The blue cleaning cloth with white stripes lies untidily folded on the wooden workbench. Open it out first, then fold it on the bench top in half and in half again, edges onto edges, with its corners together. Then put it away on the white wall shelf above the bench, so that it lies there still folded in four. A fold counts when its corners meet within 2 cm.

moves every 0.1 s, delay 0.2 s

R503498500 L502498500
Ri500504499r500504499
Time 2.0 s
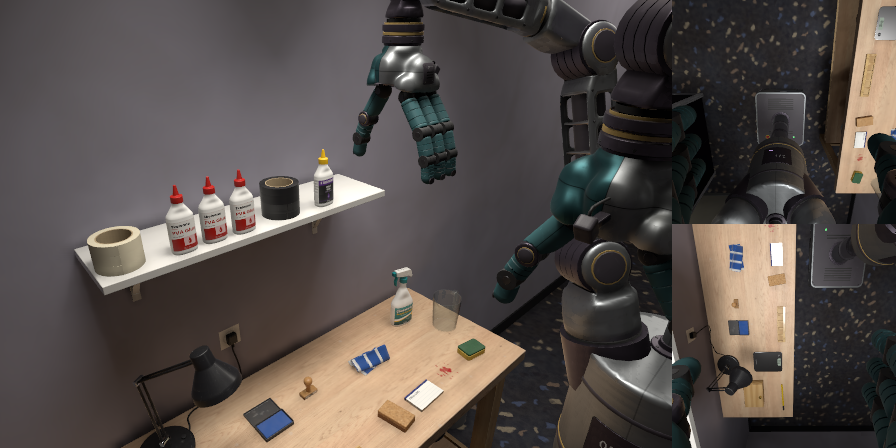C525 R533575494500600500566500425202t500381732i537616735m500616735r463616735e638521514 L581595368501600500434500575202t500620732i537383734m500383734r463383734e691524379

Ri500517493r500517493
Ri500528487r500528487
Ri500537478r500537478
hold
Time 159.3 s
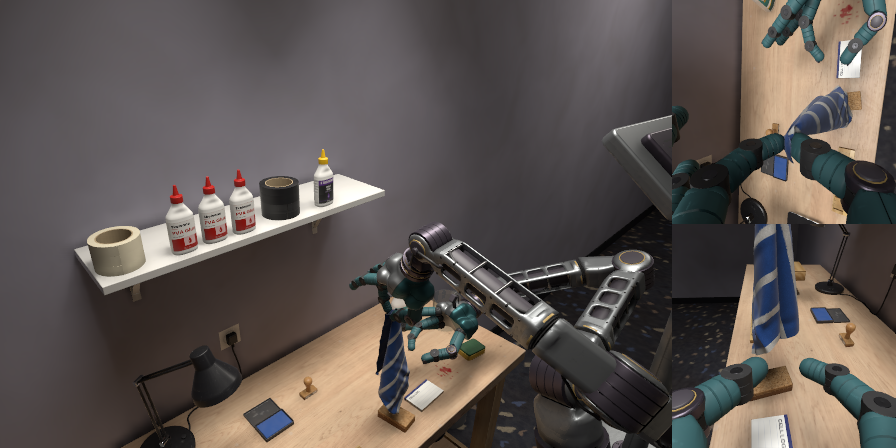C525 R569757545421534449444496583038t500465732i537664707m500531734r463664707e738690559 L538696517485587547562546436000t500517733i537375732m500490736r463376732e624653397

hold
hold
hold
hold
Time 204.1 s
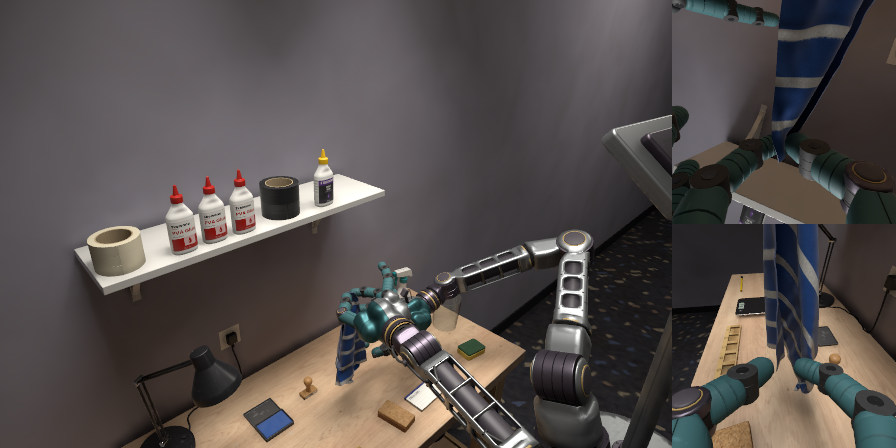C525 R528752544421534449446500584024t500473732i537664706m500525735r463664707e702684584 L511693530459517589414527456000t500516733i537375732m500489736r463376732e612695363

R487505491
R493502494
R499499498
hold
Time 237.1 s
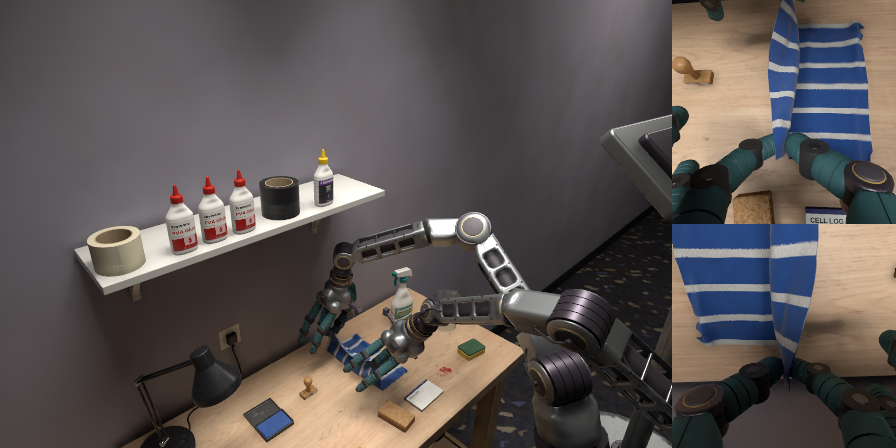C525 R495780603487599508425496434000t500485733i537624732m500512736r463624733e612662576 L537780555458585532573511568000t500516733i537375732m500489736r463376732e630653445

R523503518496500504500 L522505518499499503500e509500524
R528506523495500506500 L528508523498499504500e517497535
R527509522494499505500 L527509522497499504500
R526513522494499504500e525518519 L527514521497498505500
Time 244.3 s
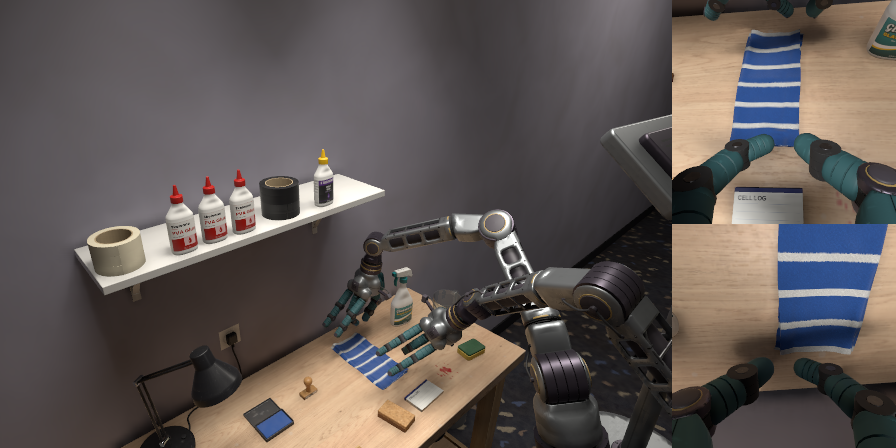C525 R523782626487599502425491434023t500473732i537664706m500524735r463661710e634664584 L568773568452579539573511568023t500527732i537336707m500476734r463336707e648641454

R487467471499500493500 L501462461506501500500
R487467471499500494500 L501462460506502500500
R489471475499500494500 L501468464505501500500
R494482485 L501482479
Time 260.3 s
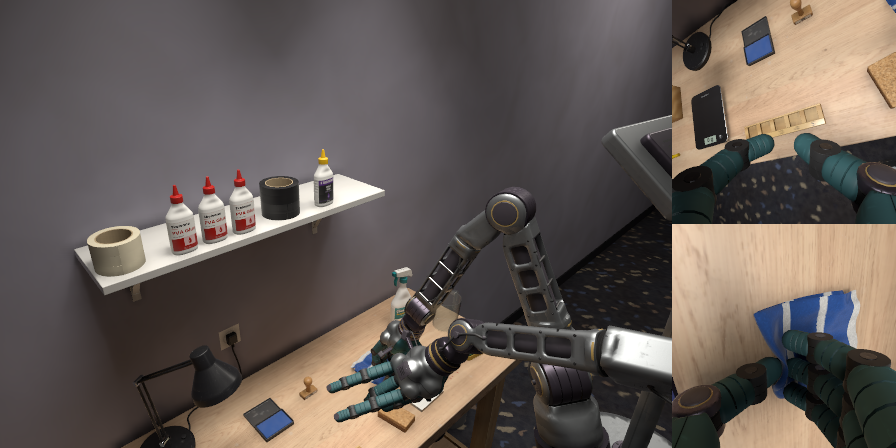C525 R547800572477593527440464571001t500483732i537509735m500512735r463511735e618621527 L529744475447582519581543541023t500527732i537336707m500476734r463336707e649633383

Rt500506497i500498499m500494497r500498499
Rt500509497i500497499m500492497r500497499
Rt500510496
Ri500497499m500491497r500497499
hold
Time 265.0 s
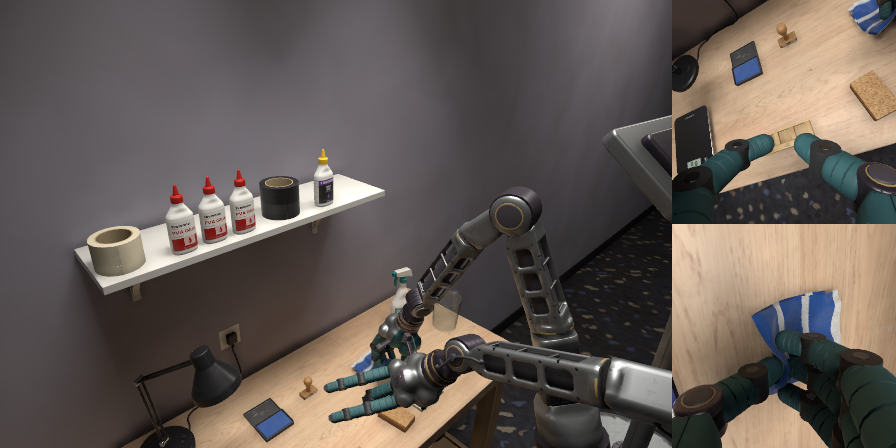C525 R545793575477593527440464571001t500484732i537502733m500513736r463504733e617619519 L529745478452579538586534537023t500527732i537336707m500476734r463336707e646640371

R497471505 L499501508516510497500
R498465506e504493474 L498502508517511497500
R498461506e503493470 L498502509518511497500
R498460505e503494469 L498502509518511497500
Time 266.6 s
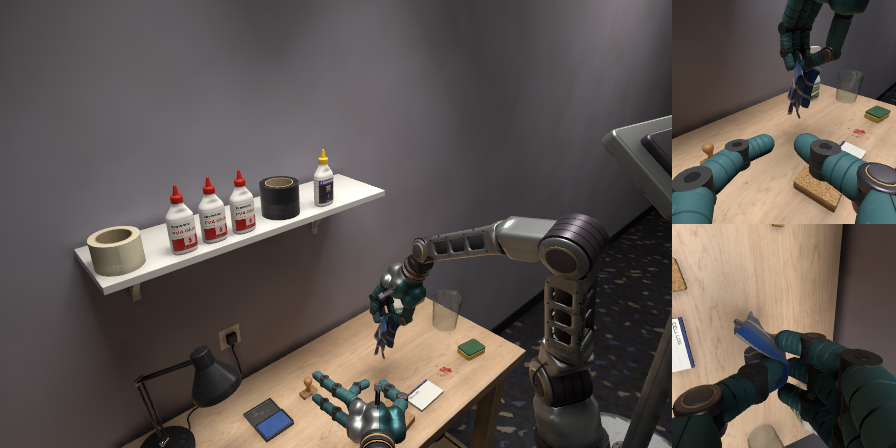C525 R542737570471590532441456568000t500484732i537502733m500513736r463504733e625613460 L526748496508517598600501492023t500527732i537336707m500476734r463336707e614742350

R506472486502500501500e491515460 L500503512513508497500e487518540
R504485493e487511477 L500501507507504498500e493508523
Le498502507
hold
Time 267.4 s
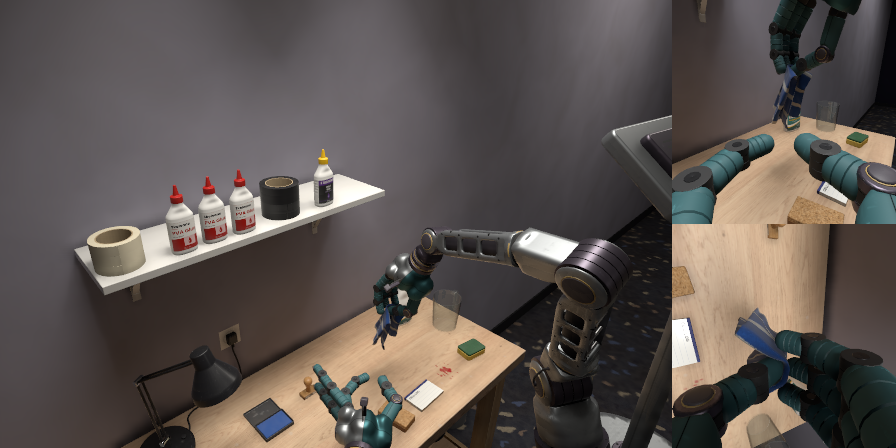C525 R544725564469588535442453567000t500484732i537502733m500513736r463504733e627619441 L526749501521496598598499479023t500527732i537336707m500476734r463336707e608755369

hold
hold
hold
hold
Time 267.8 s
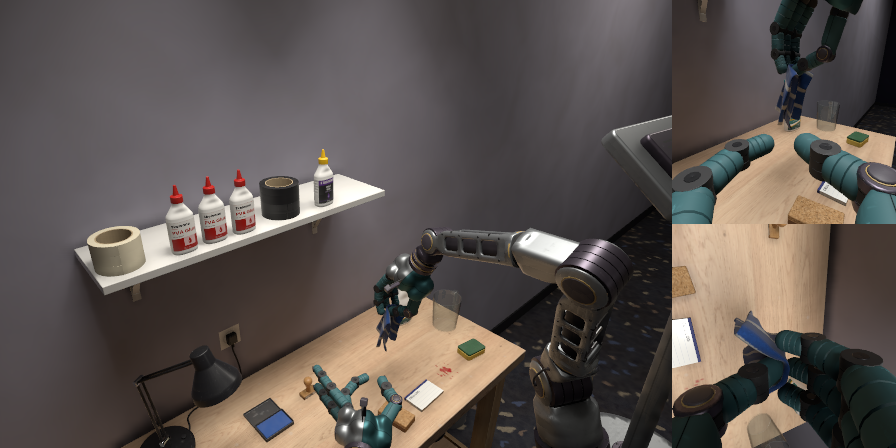C525 R544725563469588535442453567000t500484732i537502733m500513736r463504733e627619441 L525749501521496598598499479023t500527732i537336707m500476734r463336707e608755369

hold
hold
hold
hold
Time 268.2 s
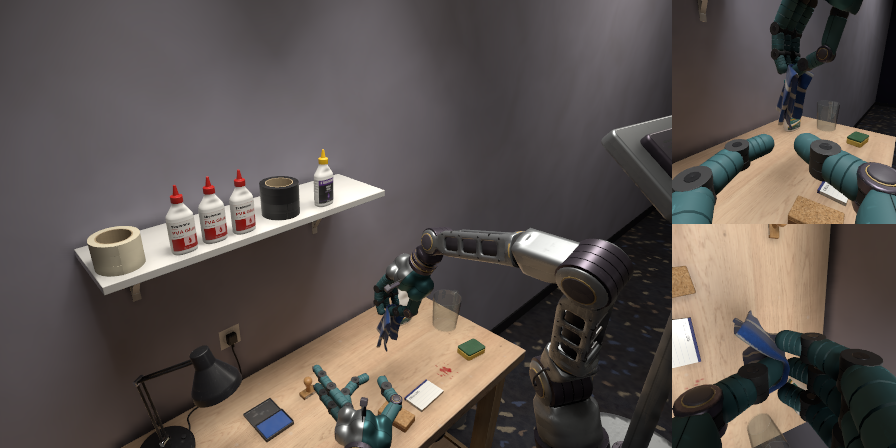C525 R544725563469588535442453567000t500484732i537502733m500513736r463504733e627619441 L525749501521496598598499479023t500527732i537336707m500476734r463336707e608756369

hold
hold
hold
hold
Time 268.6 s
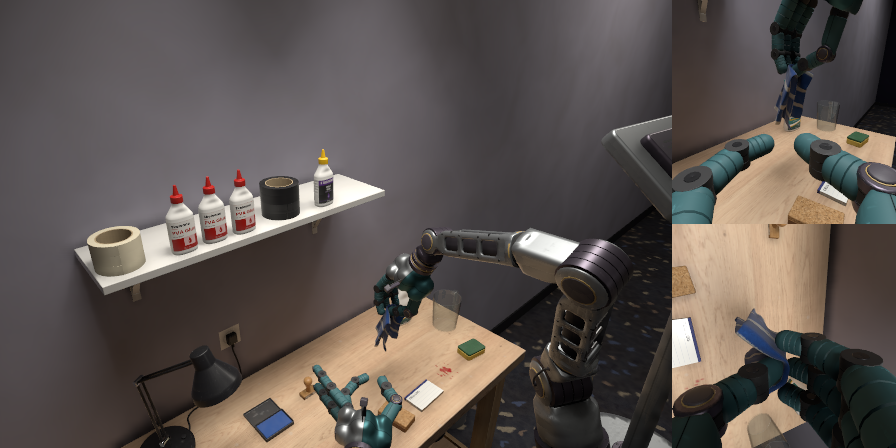C525 R544725563469588535442453567000t500484732i537502733m500513736r463504733e627619441 L525749501521496598598499479023t500527732i537336707m500476734r463336707e608756369

hold
hold
hold
hold
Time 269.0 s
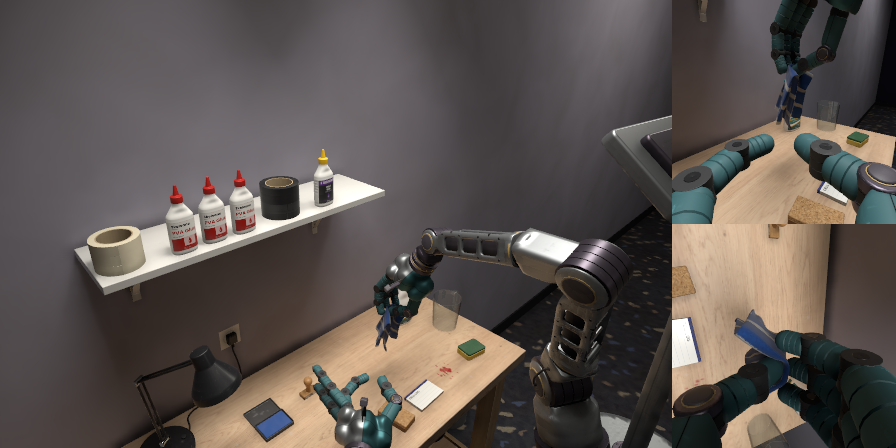C525 R544725563469588535442453567000t500484732i537502733m500513736r463504733e627619441 L525749501521496598598499479023t500527732i537336707m500476734r463336707e608755369

hold
hold
hold
hold
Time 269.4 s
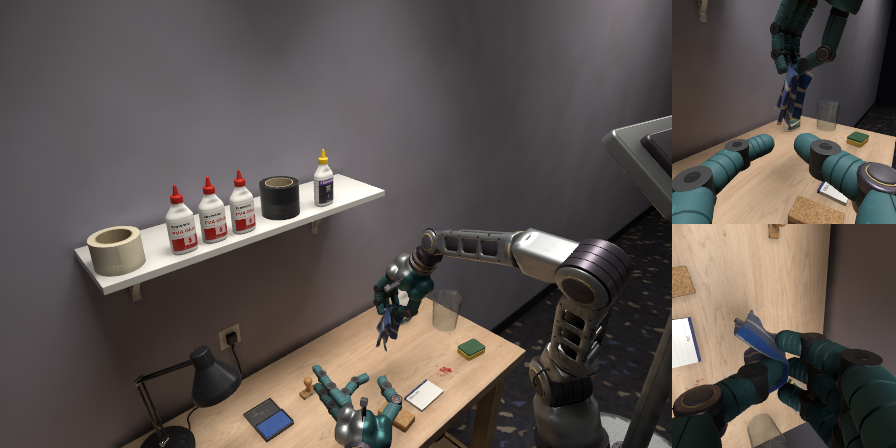C525 R544725563469588535442453567000t500484732i537502733m500513736r463504733e627619441 L525749501521496598598499479023t500527732i537336707m500476734r463336707e608756369

hold
hold
hold
hold
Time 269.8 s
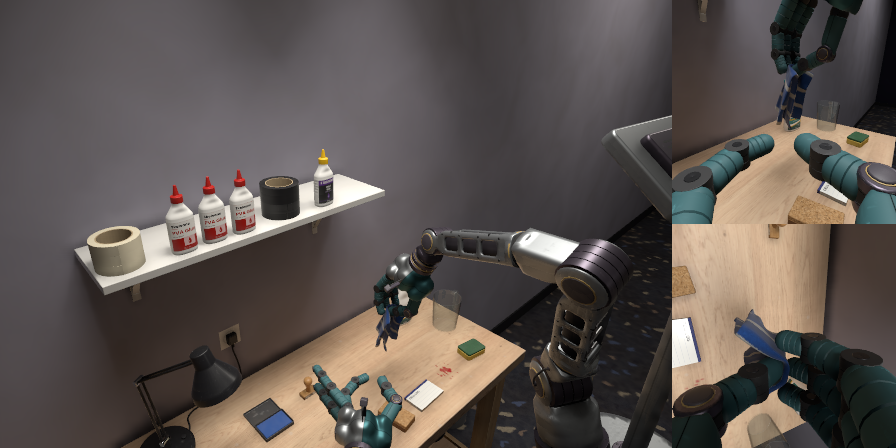C525 R544725563469588535442453567000t500484732i537502733m500513736r463504733e627619441 L525749501521496598598499479023t500527732i537336707m500476734r463336707e608756369

hold
hold
hold
hold
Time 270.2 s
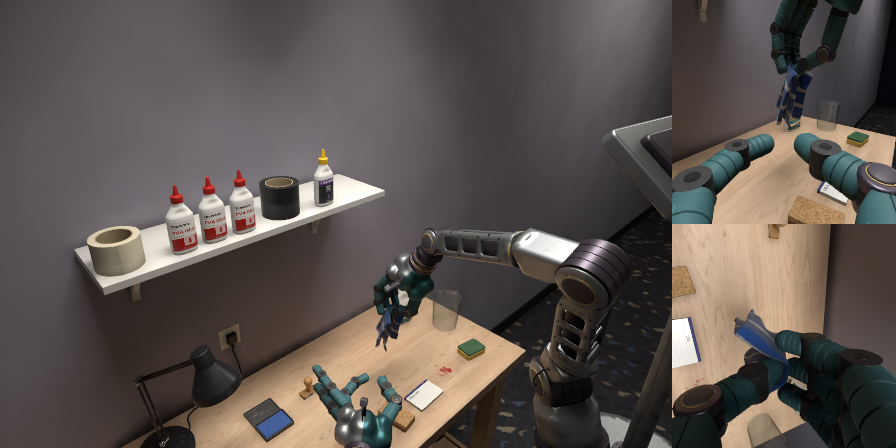C525 R544725563469588535442453567000t500484732i537502733m500513736r463504733e627619441 L525749501521496598598499479023t500527732i537336707m500476734r463336707e608756369

hold
hold
R502496500 L501496500
R502493500e496495501 L501493500e499496504
R502489500e496490501 L502489500e499492503
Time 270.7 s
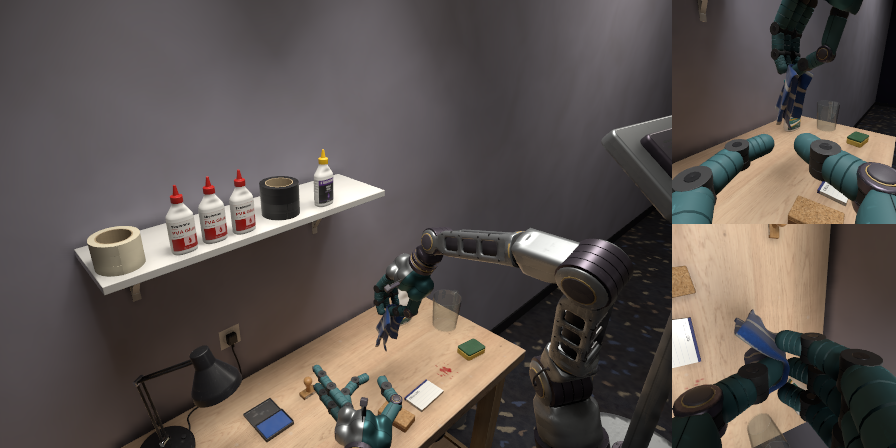C525 R544725563469588535442453567000t500484732i537502733m500513736r463504733e627619441 L525749501521496598598499479023t500527732i537336707m500476734r463336707e608756369

R502486500e496486502 L503486500e499487503
R502484499e497485502 L502484500e499485503
R502480500e498482502 L501480500e499482503
R502477500e497480502 L502477500e499479503
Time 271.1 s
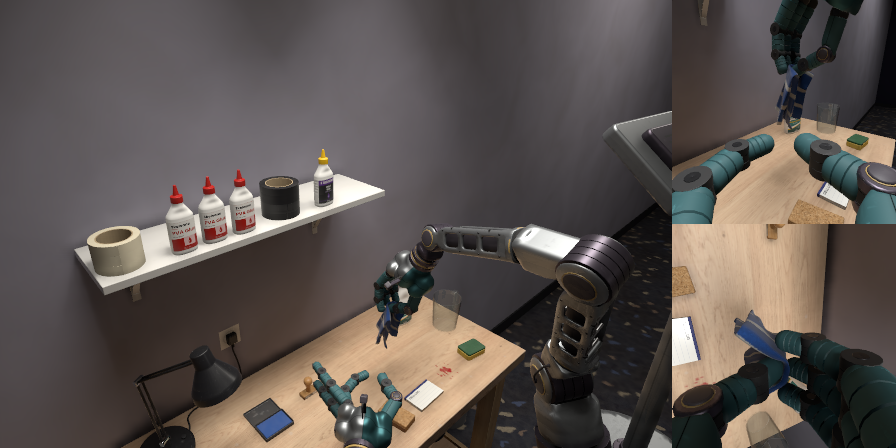C525 R544721563469588535442453567000t500484732i537502733m500513736r463504733e627616441 L525746501521496598598499479023t500527732i537336707m500476734r463336707e608752369

R502474500e497478501 L502474500e499476502
R502471500e497478501 L502471499e499475502
R502471500e498478501 L502471499e498475502
R502475500e497478502 L502475500e499477503
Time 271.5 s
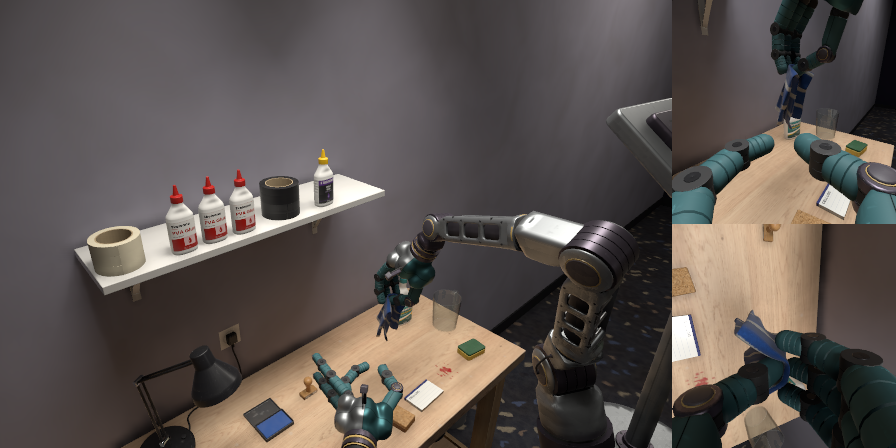C525 R544713563469588535442453567000t500484732i537502733m500513736r463504733e627607440 L525737502521496598598499479023t500527732i537336707m500476734r463336707e608744369

R501476500e497478502 L502476500e499478503
R501477500e497478502 L501477500e499479503
R502476500e497478502 L502476500e499478503
R503476500e497478502 L502476500e499478503
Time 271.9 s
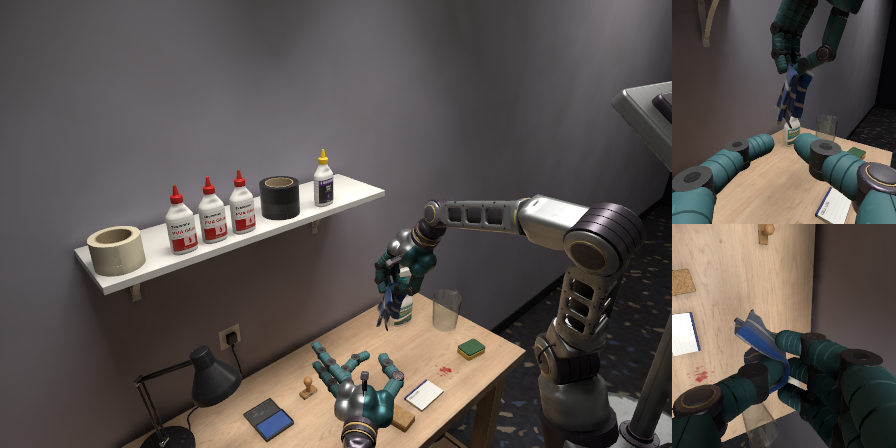C525 R544702563469588535442453567000t500484732i537502733m500513736r463504733e627598440 L525726501521497598598499479023t500527732i537336707m500476734r463336707e608734369

R502475500e498478502 L502475500e499478503
R502477500e497479502 L502477500e499479503
R502477500e497479501 L502477500e499479503
R502477500e497479502 L502477500e499479503
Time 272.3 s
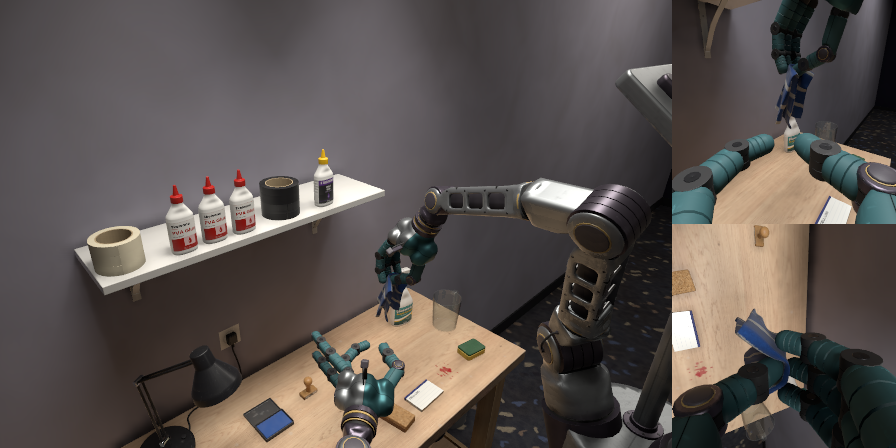C525 R544693563469588535442453567000t500484732i537502733m500513736r463504733e627589440 L525717501521496598598499479023t500527732i537336707m500476734r463336707e608724369

R502477499e497478502 L502477499e499479503
R502476499e497478502 L502476500e499478503
R502476500e497478502 L502476500e499478504
R502475500e497478502 L502475500e498478504
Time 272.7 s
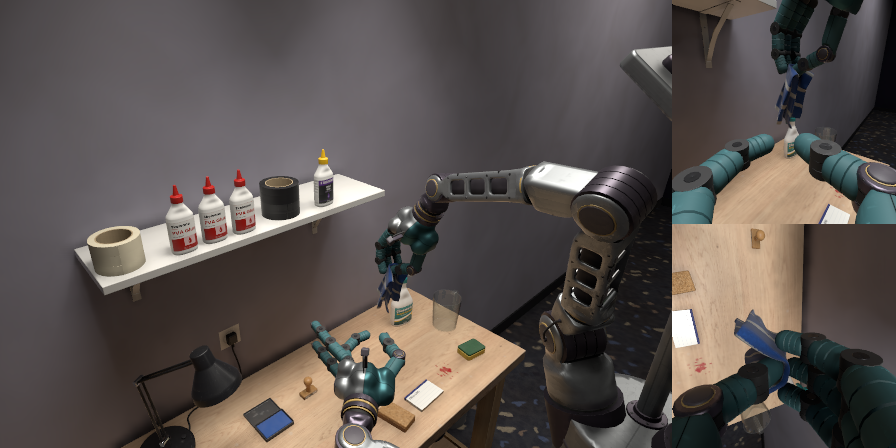C525 R544684563469588535442453567000t500484732i537502733m500513736r463504733e627580440 L525708501521496598598499479023t500527732i537336707m500476734r463336707e608715369

R502477500e497478502 L502476500e499478503
R502477500e497478502 L502477500e499478503
R502476500e497478502 L502476500e499478503
R502476500e497478502 L502476499e499479503
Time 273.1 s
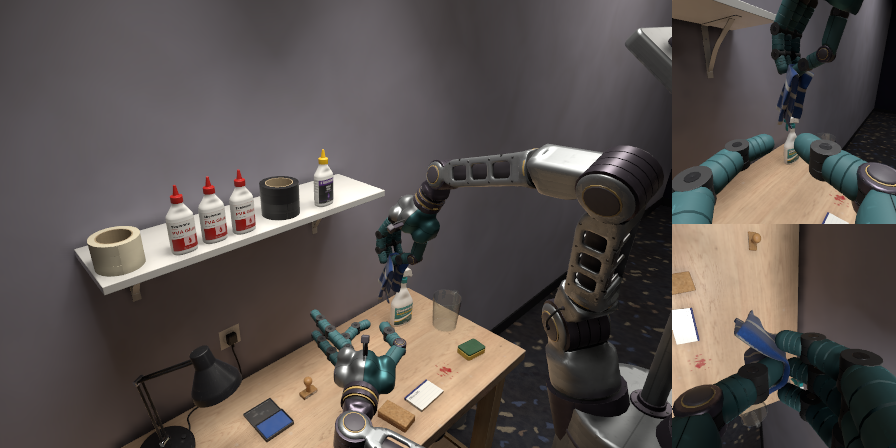C525 R544675563469588535442453567000t500484732i537502733m500513736r463504733e627571440 L525699501521496598598499479023t500527732i537336707m500476734r463336707e608706369

R502475500e497478502 L502475499e499478503
R503477500e497478502 L502477500e499478504
R502476500e498478502 L502476500e498477504
R502477500e497479502 L503477500e499479504
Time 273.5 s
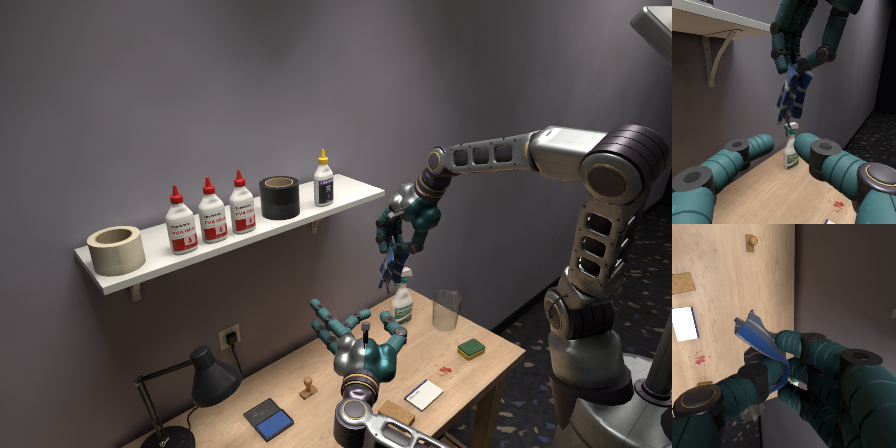C525 R544665563469588535442453567000t500484732i537502733m500513736r463504733e627561440 L525690501521496598598499479023t500527732i537336707m500476734r463336707e608697369

R502476500e497479501 L502476500e499479503
R503477499e497479502 L502477500e499479504
R502477499e497478502 L502477500e499478504
R502476500e497478502 L503476500e499478503
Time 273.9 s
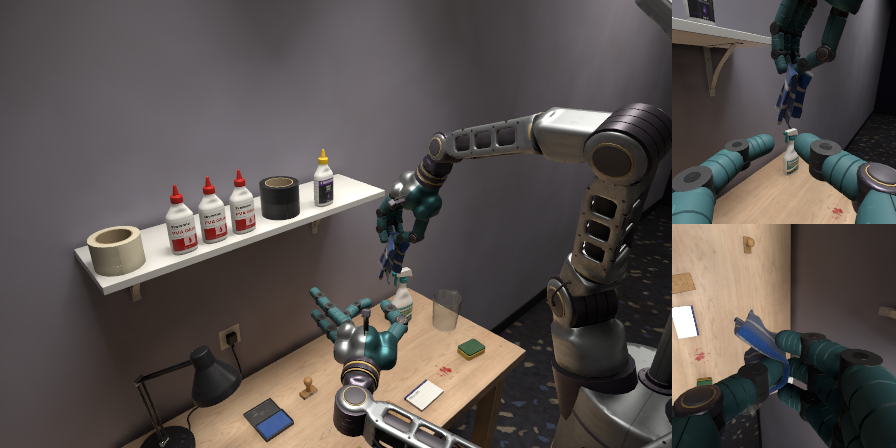C525 R544656564469588535442453567000t500484732i537502733m500513736r463504733e627552440 L525680501521496598598499479023t500527732i537336707m500476734r463336707e608688369

R502476500e497478502 L502476500e499478503
R503477500e497478502 L502477500e499478504
R503476500e497478502 L502476500e498478504
R502476500e497478502 L503476500e499478504
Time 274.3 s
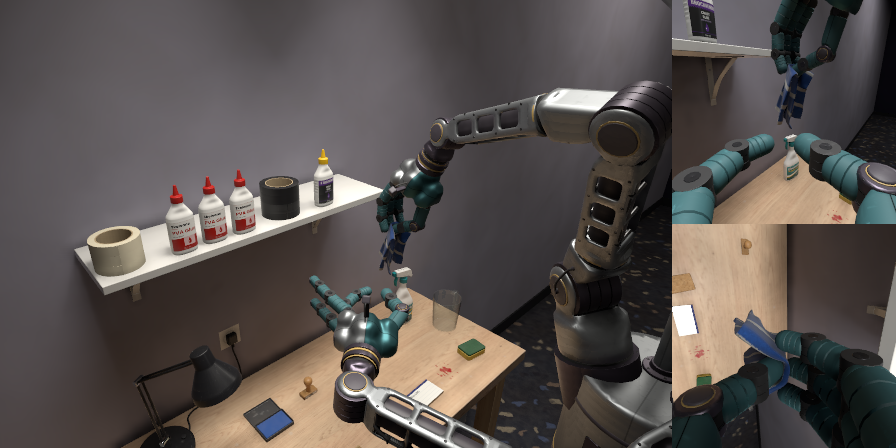C525 R544647563469588535442453567000t500484732i537502733m500513736r463504733e627543440 L525671501521496598598499479023t500527732i537336707m500476734r463336707e608679369

R502476500e497478502 L503476500e499478503
R502477500e497478502 L502476499e499478504
R502477500e497478502 L502477499e498478504
R502477500e497478502 L502477500e498478504
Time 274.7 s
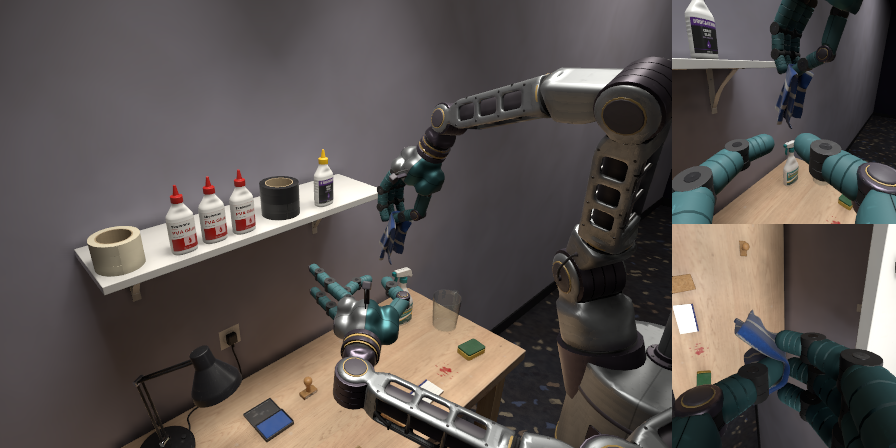C525 R544638563469588535442453567000t500484732i537502733m500513736r463504733e627534440 L525662502521496598598499479023t500527732i537336707m500476734r463336707e608669369

R503479500e497478502 L502479500e499480504
R503482500e497478503 L502482500e499482505
R503485500e497482503 L503485500e499485505
R502488499e497489502 L503489500e499490504
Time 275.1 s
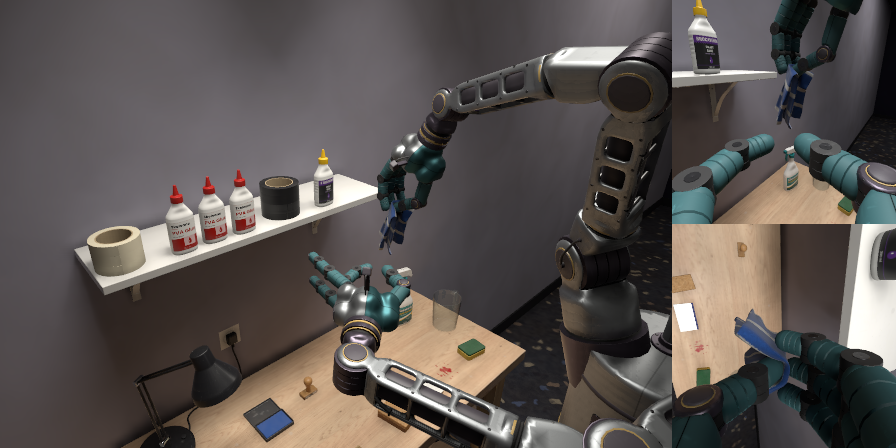C525 R544629563469588535442453567000t500484732i537502733m500513736r463504733e627525440 L525653501521496598598499479023t500527732i537336707m500476734r463336707e608661369

R502492499e497495501 L502493500e499494504
hold
L502496500
hold
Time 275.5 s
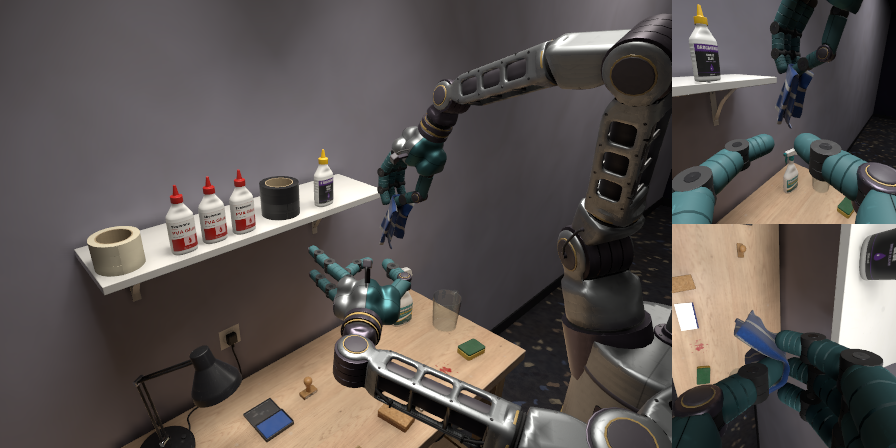C525 R544625563469588535442453567000t500484732i537502733m500513736r463504733e627519441 L525650501521497598598499479023t500527732i537336707m500476734r463336707e608656369

hold
hold
hold
hold
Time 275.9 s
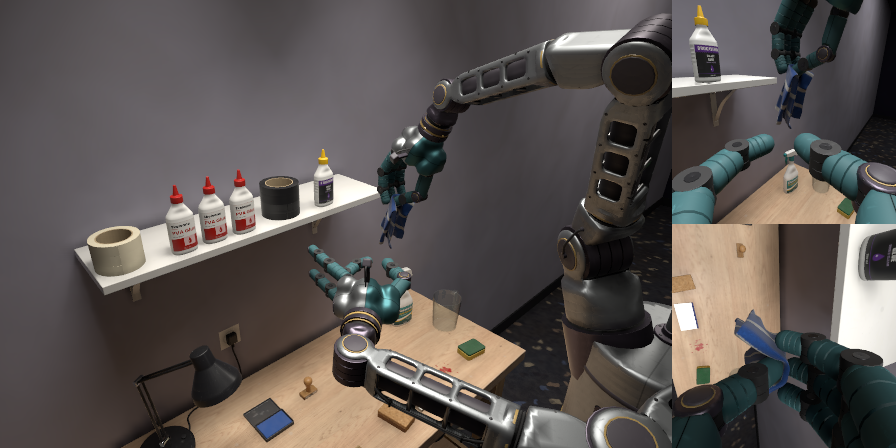C525 R544625563469588535442453567000t500484732i537502733m500513736r463504733e627519441 L525649502521496598598499479023t500527732i537336707m500476734r463336707e608656369

hold
hold
R503498500
hold
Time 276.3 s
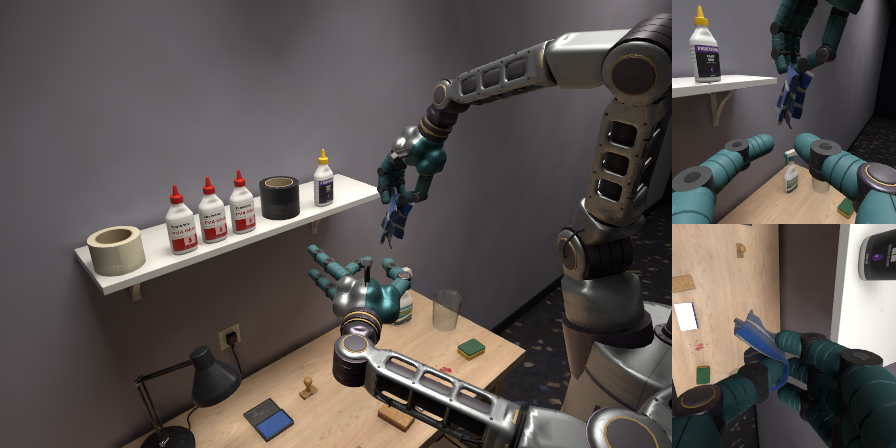C525 R544625563469588535442453567000t500484732i537502733m500513736r463504733e627519441 L525649501521496598598499479023t500527732i537336707m500476734r463336707e608656369

hold
hold
hold
hold
hold
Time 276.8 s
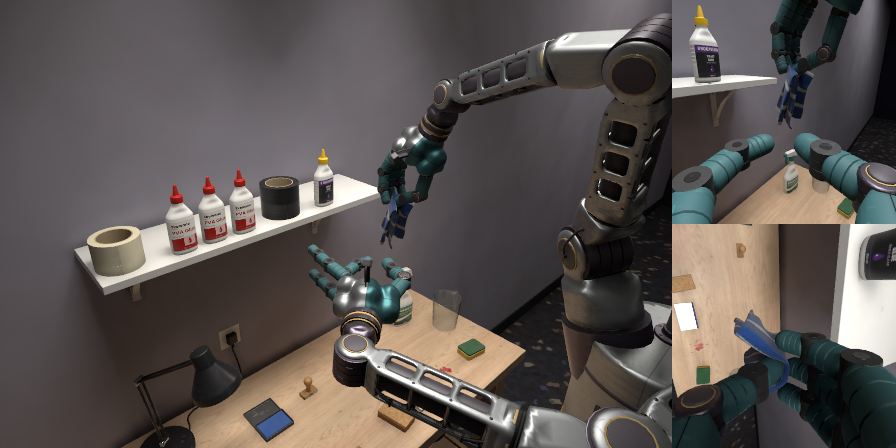C525 R544625563469588535442453567000t500484732i537502733m500513736r463504733e627519441 L525649502521496598598499479023t500527732i537336707m500476734r463336707e608656369

hold
hold
R498478507499500499500e484503502
R493459514498500498500e472506504
R489448519497500498500e467505511
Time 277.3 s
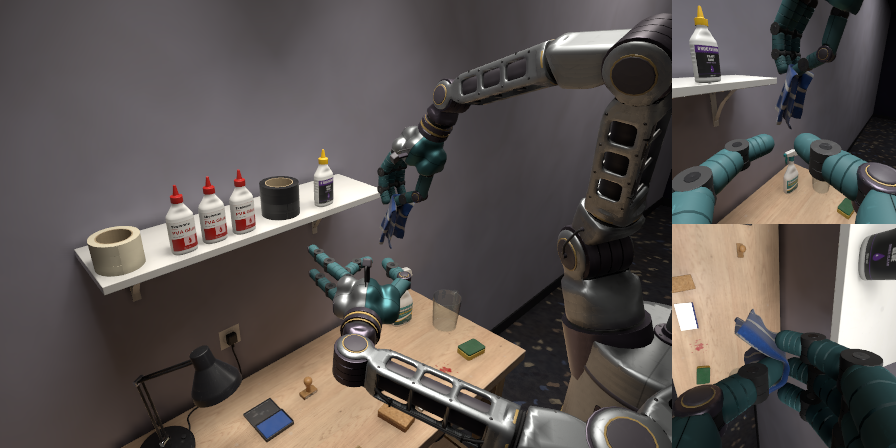C525 R544625563469588535442453567000t500484732i537502733m500513736r463504733e627519440 L525649501521496598598499479023t500527732i537336707m500476734r463336707e608656369

R489451520497500498500e472502519
R490451521497500498500e479498526
R490452522497500498500
R485460527499500500500
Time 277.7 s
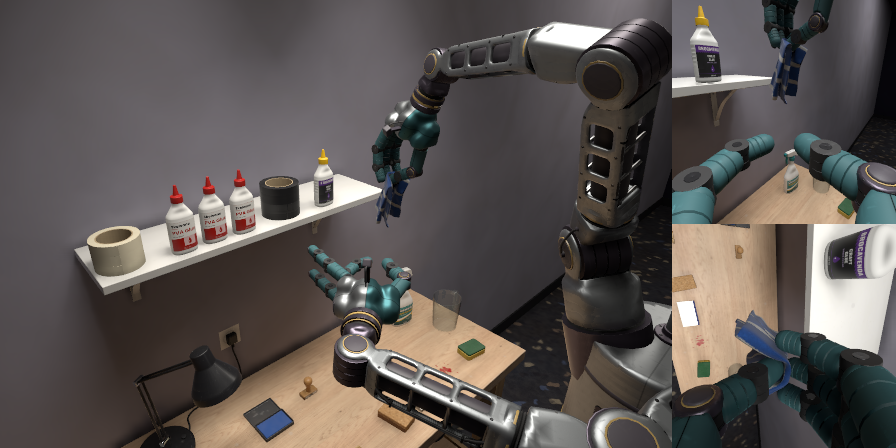C525 R539607570472590532441457568000t500484732i537502733m500513736r463504733e617521443 L525649501521496598598499479023t500527732i537336707m500476734r463336707e608656369

R477471532501500502500
R472484537503500503500
R469492539505499504500
R468496540506499505500
